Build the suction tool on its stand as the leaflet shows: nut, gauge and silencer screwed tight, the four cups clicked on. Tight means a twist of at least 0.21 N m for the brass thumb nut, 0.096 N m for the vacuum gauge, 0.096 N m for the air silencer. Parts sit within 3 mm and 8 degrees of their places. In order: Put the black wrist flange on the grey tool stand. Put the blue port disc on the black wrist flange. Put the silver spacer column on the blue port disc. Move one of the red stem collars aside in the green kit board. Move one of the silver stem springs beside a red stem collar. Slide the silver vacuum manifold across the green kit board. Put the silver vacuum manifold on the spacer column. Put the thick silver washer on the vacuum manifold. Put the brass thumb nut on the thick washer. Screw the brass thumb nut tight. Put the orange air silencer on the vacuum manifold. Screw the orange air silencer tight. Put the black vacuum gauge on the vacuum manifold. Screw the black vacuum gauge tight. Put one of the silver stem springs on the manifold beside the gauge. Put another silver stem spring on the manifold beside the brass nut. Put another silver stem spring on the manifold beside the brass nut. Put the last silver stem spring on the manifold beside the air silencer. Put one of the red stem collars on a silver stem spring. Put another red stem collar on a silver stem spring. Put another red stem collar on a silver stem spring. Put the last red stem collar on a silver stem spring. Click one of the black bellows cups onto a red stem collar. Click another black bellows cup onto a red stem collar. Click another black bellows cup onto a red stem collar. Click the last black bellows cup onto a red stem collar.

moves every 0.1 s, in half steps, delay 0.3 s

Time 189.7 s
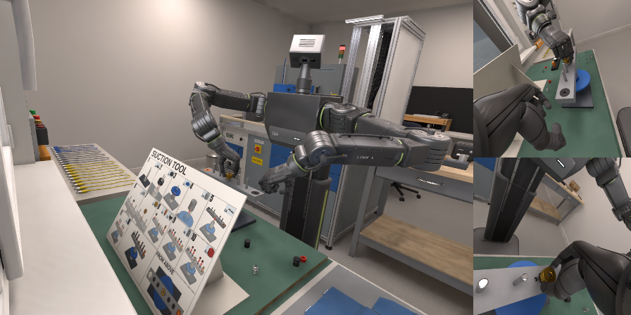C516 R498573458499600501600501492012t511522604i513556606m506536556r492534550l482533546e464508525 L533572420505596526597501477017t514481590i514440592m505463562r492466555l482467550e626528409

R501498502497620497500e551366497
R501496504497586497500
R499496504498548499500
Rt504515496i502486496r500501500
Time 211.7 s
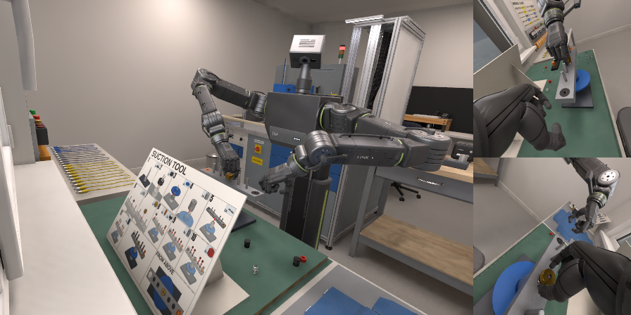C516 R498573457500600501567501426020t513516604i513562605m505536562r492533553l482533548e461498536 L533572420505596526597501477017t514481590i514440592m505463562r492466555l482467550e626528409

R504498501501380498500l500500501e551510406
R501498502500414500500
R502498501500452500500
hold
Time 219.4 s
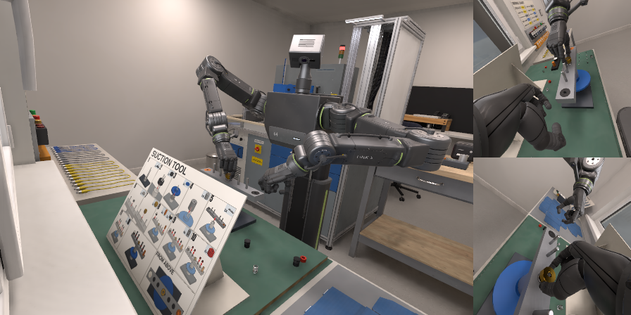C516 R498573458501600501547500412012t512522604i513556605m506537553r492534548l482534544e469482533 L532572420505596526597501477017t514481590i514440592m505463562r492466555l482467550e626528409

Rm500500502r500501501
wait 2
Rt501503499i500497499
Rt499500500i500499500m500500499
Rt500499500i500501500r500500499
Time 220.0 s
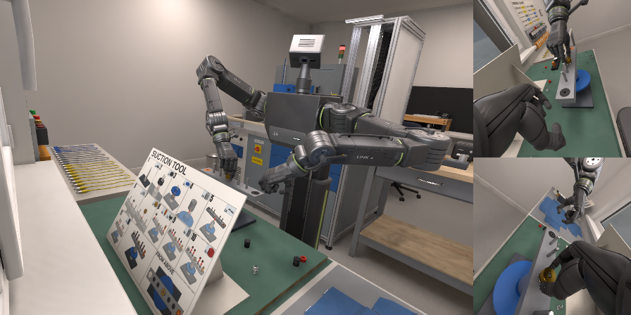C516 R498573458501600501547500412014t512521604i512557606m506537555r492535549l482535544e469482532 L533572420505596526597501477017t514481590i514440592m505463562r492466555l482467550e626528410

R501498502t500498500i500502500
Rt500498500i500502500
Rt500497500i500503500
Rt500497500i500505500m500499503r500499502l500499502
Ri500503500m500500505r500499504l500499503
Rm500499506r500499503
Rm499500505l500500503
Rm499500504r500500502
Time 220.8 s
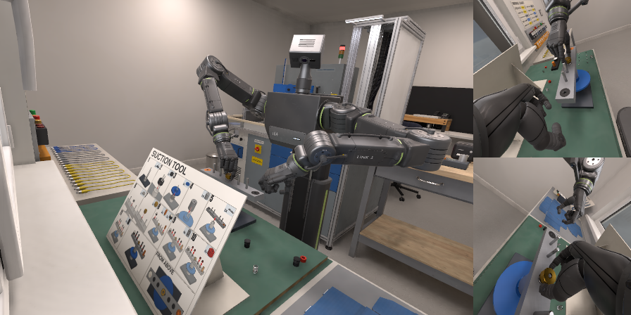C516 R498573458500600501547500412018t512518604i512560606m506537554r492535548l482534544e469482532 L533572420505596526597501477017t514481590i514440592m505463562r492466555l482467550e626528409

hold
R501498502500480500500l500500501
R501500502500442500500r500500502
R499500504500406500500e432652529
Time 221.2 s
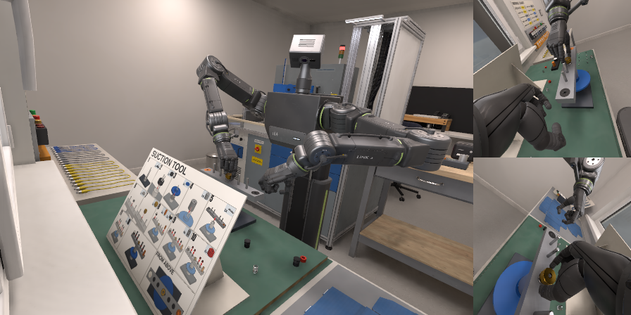C516 R498573458500600501547500412021t512516604i512563606m505536561r492534552l482534548e469482532 L533572420505596526597501477017t514481590i514440592m505463562r492466555l482467550e626528409

R493500504500386500500r500500502l501500501
R495498505499378498500l501499501e489608464
R501498502499374498500
R506496502499374498500e529556417
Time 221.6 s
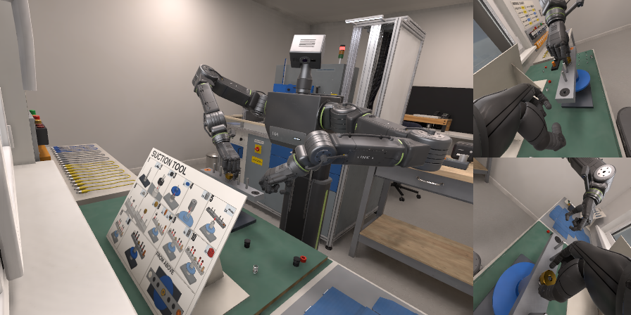C516 R499573458499600501567501426021t512516604i512563606m505536562r492534554l481534549e462495536 L533572420505596526597501477017t514481590i514440592m505463562r492466555l482467550e626528409

R506498502501374498500e545528405
R504496501501396498500e547504413
R502498501502434499500
R501496502502468501500
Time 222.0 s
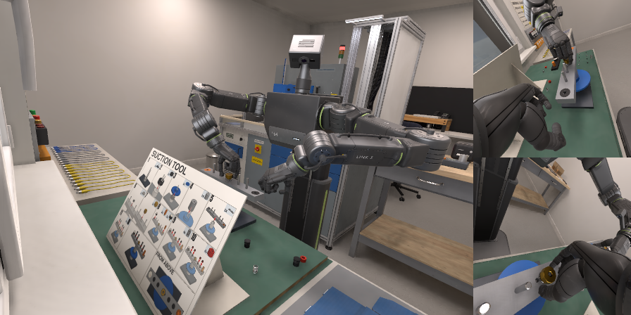C516 R498573458499600500599501486021t512516604i512563606m505536562r492534556l482533550e462510529 L533572420505596526597501477017t514481590i514440592m505463562r492466555l482467550e626528409

hold
R501498504
hold
hold
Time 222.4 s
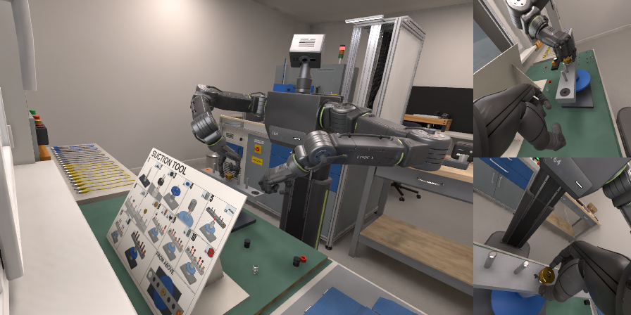C516 R498573458500600501595499532021t512516604i512563606m505536562r492534556l482533550e467511518 L533572420505596526597501477017t514481590i514440592m505463562r492466555l482467550e626528410

hold
R499500502
hold
hold
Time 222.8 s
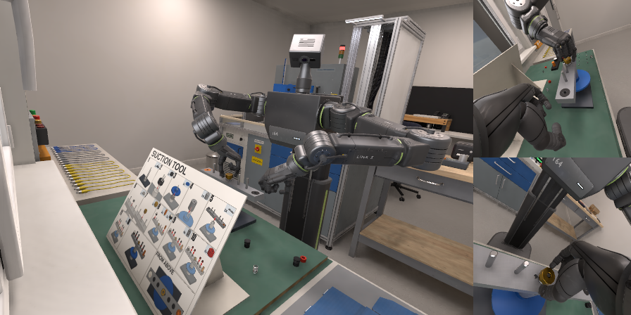C516 R498573458500600501594500533021t512516604i512563606m505536562r492534556l482533550e468510518 L533572420505596526597501477017t514481590i514440592m505463562r492466555l482467550e626528409

R501500502
R501500502
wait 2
R499500504t500502500i500495499
Rt500508500i500493499
R498500506t500510500i500494500
R501500504498508499500t500504500i500496500
R501500504498540499500t501500500i501498500e484488527
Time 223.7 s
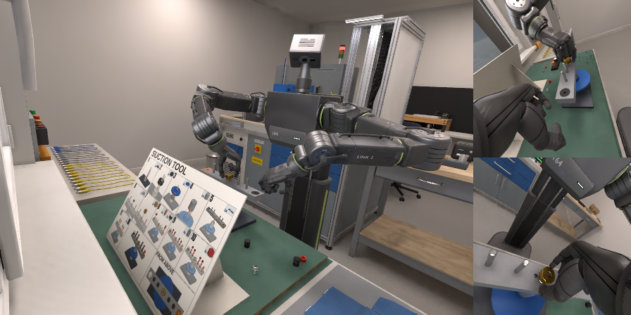C516 R498573458500600501594500533020t512516604i512562606m505536562r492534556l482533550e468511518 L533572420505596526597501477017t514481590i514440592m505463562r492466555l482467550e626528410

R501500504500578500500t501505498i501493498m500500499r500500499l500500499
R501500504500608500500t502512497i502489497m500500497r500500497l500500498
R501498504500620500500t501514497i501488497l501500498e466464580
R501498504498624499500t502513497i501488497m500500497l501500498
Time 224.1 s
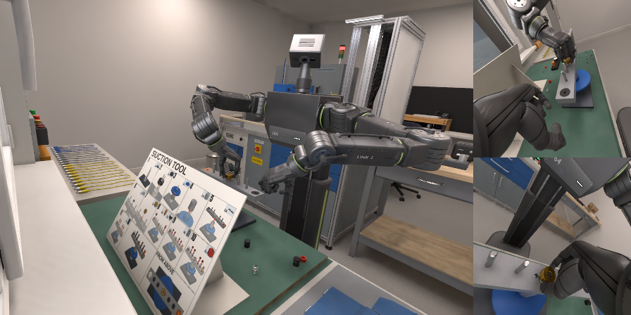C516 R498574458500600501595500531014t512521605i512558606m505536562r492534556l482533550e467510519 L533572420505596526597501477017t514481590i514440592m505463562r492466555l482467550e626528410

R501498504498626499500t503513497m500500497r500500498l501500498e486440567
R501498502498626499500r500500498e513404537
R503498503499620498500m500500497r500500498l500500498
R501496504497586497500
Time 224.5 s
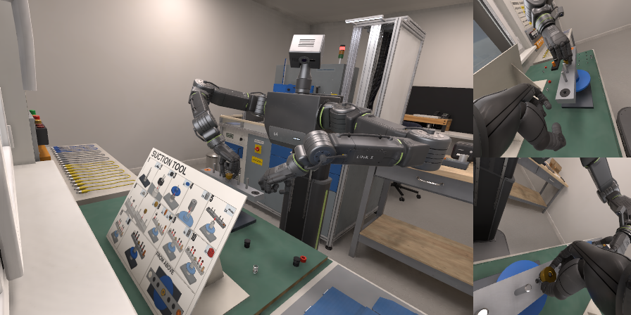C516 R498574458499600501594502466012t511522604i513556605m505536559r492534553l483533548e461504531 L533572420505596526597501477017t514481590i514440592m505463562r492466555l482467550e626528410

R501496504497548497500m500500498r500500498l500500498
hold
Rm500501498r500500498l500501498
hold
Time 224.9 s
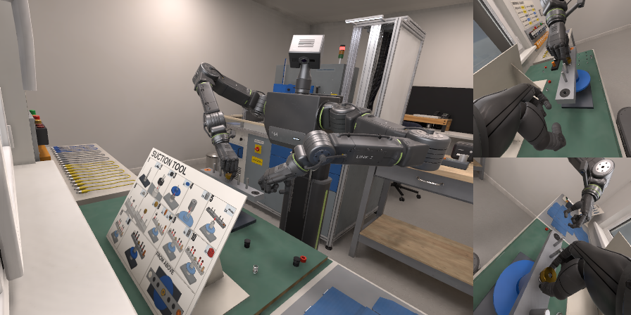C516 R498574458500600501554501416012t511522604i513556605m505536556r492534551l483533546e466487534 L532572420505596526597501477017t514481590i514440592m505463562r492466555l482467550e626528409

hold
Rt502507499i501494499
Rt499500500i500499500m500499501r500500501l500499501
Rt500499500i500501500
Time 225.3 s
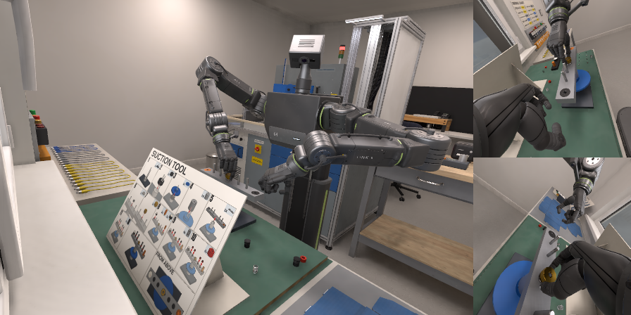C516 R498574458501600500547500412012t511522604i513556605m505537553r492534549l482534544e469483533 L533572420505596526597501477017t514481590i514440592m505463562r492466555l482467550e626528409

Rt500498500i500501500
Rt501498500i500502500
Rt500497500i500503500
Rt500497500i500504500
Rt501497500m500500504r500500502l500500502
Rm500500505r500499502l500500503
Rm500500505r500501504
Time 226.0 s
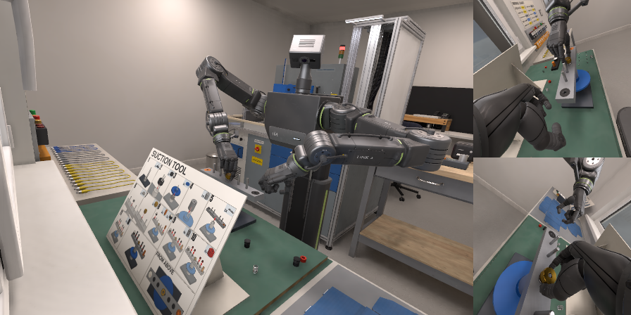C516 R498574458501600500547500412017t511518605i512560605m505536554r492533549l482533544e469483533 L533572420505596526597501477017t514481590i514440592m505463562r492466555l482467550e626528409

Rm500500504r500501503
Rm500500503r500501503l500500501
R503500503500480500500l500500501e471546515
R501500502500442500500m500501502l500500501e442608530
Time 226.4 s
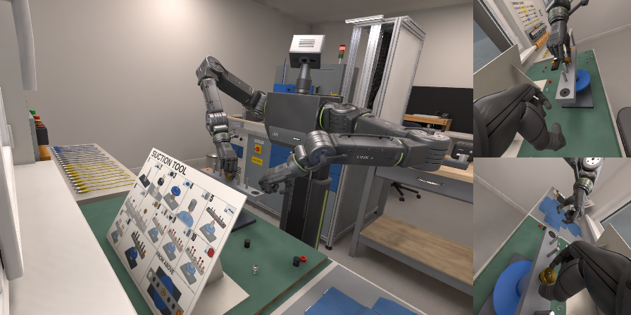C516 R498574458501600500547500412021t512516605i512562605m505536559r492533552l482533547e469483533 L533572420505596526597501477017t514481590i514440592m505463562r492466555l482467550e626528409

R499498504500406500500r500500501l501500502
R495496505500384500500e459638497
R495496505501376498500
R501498502499374498500e514574435
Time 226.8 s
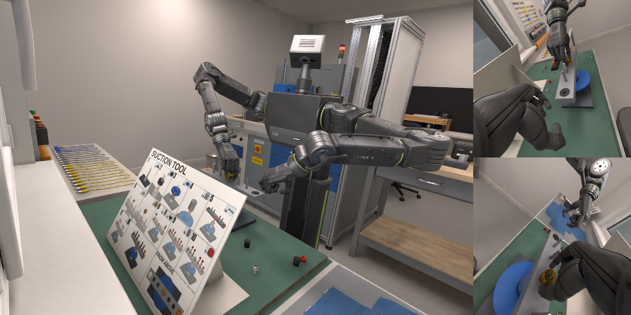C516 R499574458500600501561501421021t512516605i513562605m505536562r492534555l482533548e465488534 L533572420505596526597501477017t514481590i514440592m505463562r492466555l482467550e626528409

R506498502501374498500
R506498502501374498500e544528406
R503498503501396498500e546506415
R501498502501434498500
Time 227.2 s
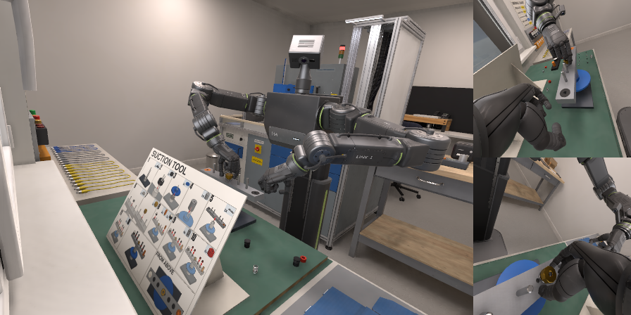C516 R498574458499600501597501478021t512516605i513562605m505537562r492534555l483533550e461508532 L532572420505596526597501477017t514481590i514440592m505463562r492466555l482467550e626528409

hold
hold
hold
hold
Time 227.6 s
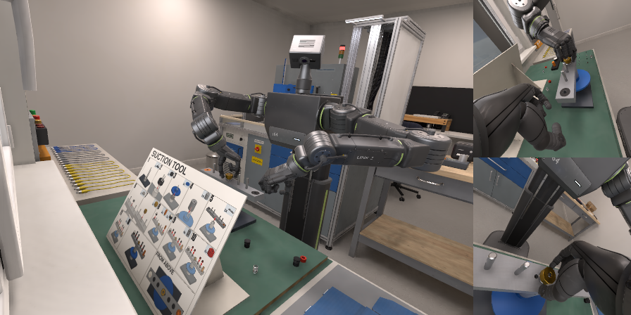C516 R498574458500600500595499531021t512516605i513562605m505537562r492534555l483533550e467511519 L533572420505596526597501477017t514481590i514440592m505463562r492466555l482467550e626528409

Rt501503500i500497500
Rt501505500i500494500
Rt500505500
Rt500505500i500494500
Rt500504500i500495500
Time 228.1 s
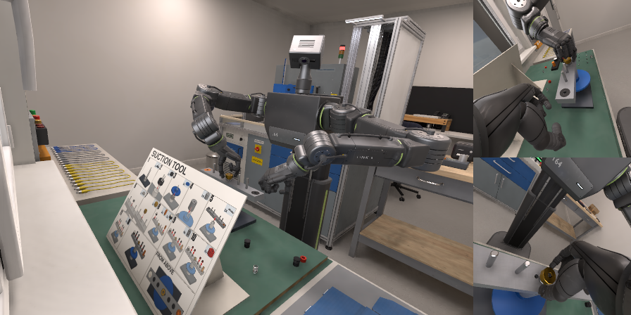C516 R498574458500600501595500533021t512516605i513562605m505537562r492534555l483533550e467510518 L533572420505596526597501477017t514481590i514440592m505463562r492466555l482467550e626528409

Rt501504499i501495499m500500499
Rt501509498i502490497m500500497r499500498l500500498
Rt501513496i502486495
Rm500500497r500500497
Rt501514496i502486496m500500497l501500498
R499498502500506500500r500500498
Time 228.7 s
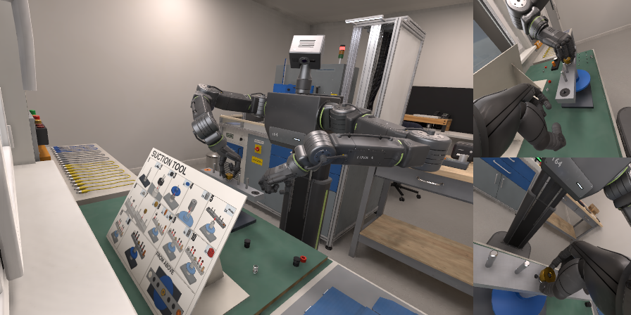C516 R498574458500600501595500532013t513521604i513556605m505537560r491534554l482533548e467510518 L533572420505596526597501477017t514481590i514440592m505463562r492466555l482467550e626528409

R499498502500538500500m500500497r500500498l501500498
R499498504499576502500e469488554
R499498504499608502500m500500498r500500498l500500498e463470575
R498498506500620500500m500500498r500500498
R499500504498626499500
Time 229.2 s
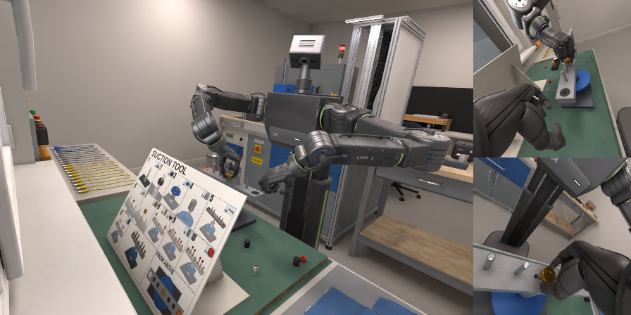C516 R498574458500600501597500523012t513522604i514556605m505537557r492534551l483533546e467510519 L533572420505596526597501477017t514481590i514440592m505463562r492466555l482467550e626528409

R499498504498626499500t503513497m500500498r500501498l500501499
R501498502498626499500
R503498503497618497500
R501498504497586497500
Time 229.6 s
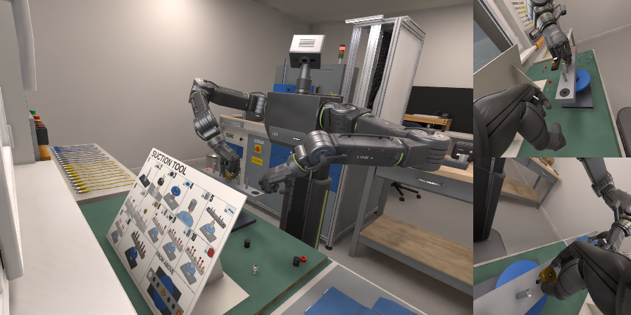C516 R498574458499600502591502458012t511522604i514556605m505537554r492534549l483533544e461505531 L533572420505596526597501477017t514481590i514440592m505463562r492466555l482467550e626528409

R501498504497548497500t504514497m500501499r499501499l500501499
R499498504
hold
hold
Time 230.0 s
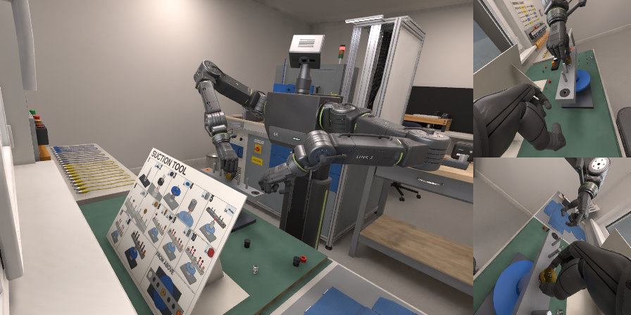C516 R498574458500600501551501414012t511521604i514555605m505537553r492535548l482534544e466487534 L533572420505596526597501477017t514481590i514440592m505463562r492466555l482467550e626528409

hold
hold
Rt503510497i501489497
Rt501504499i500496499
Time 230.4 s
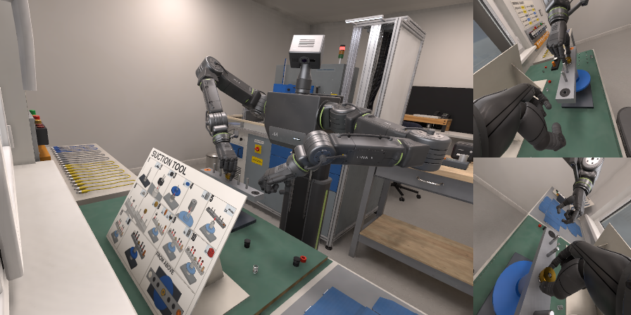C516 R498574458501600500547500412013t512522604i514556605m505538552r491535547l482535543e468483533 L533572420505596526597501477017t514481590i514440592m505463562r492466555l482467550e626528409

Rt500499500i500501500
Rt500499500i500501500
Rt500498500i500502500
Rt500498500i500502500
Rt500495500i500505500m500500502r500500501l500500501
Rt501497500m500499505r500499504l501498502
Rr500499503l500499504
Rm500500505r500499506l500499503
Ri499500500m500500505
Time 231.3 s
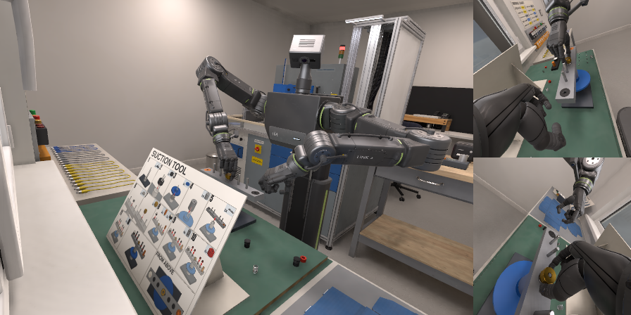C516 R498574458501600500547500412020t512517604i513561606m505538553r491535548l482535543e469483533 L533572420505596526597501477017t514481590i514440592m505463562r492466555l482467550e626528409

Rl500500501
R501500502500494500500m500499503r500500502l500500501
R503500503500460500500m500500501l500500501e454578525
R501500502500422500500m500500501l501500501
